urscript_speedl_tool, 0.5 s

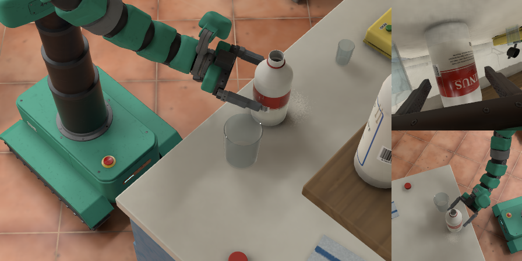R 129 1078 818, 93 22 -30, 31 -1 95, 103. Camera 1171, -1 84 55, 100 1 0

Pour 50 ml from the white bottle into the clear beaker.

speedl(in_tool([0.002, -0.001, 0.059, 0.00, 0.00, -0.01]), a=5)
rq_move(23)
